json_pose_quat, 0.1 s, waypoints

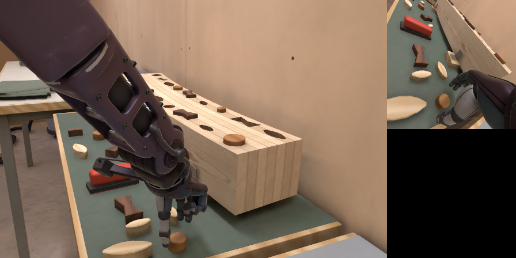R 386 -249 802, 0 -1 -100, 70 71 0, 59, tips 12 3 104, 20 75 105, 5 75 105, -8 33 56, -18 33 50. Base. Camera 215 -708 1126, 38 87 -31, 92 -39 1
{"arm": {"position": [0.386, -0.249, 0.802], "rotation": [0.001, 0.378, 0.926, -0.002], "gripper": 0.059, "thumb": [0.012, 0.003, 0.104], "index": [0.020, 0.075, 0.105], "middle": [0.005, 0.075, 0.105], "ring": [-0.008, 0.033, 0.056], "little": [-0.018, 0.033, 0.050]}, "base": [0.000, 0.000, 0.000]}

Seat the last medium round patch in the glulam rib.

{"arm": {"position": [0.386, -0.249, 0.803], "rotation": [0.000, 0.372, 0.928, 0.001], "thumb": [0.012, 0.003, 0.105], "ring": [-0.008, 0.034, 0.056], "little": [-0.018, 0.033, 0.049]}}
